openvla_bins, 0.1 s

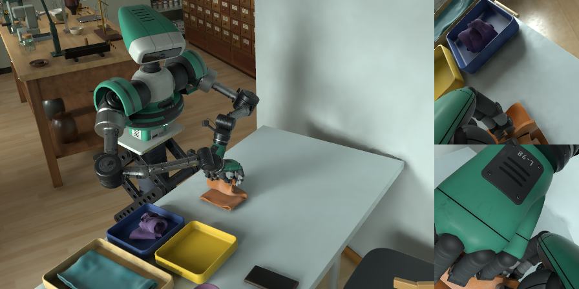R 53 145 1813, 18 80 58, 66 -53 53, 3, tips 16 43 122, 22 62 127, 4 60 127, -13 52 122, -27 54 109. L -12 120 1872, 18 80 57, 66 -53 53, 0, tips 17 -44 122, 22 -58 125, 4 -59 125, -13 -53 122, -28 -54 109. Base. Camera 1075, -6 -88 -47

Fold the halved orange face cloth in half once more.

126 131 127 130 129 127 0 128 128 128 128 128 128 128 128 128 128 128 128 128 128 128 126 131 128 128 128 128 0 128 128 128 128 128 128 128 128 128 128 128 128 128 128 128 128 128 128
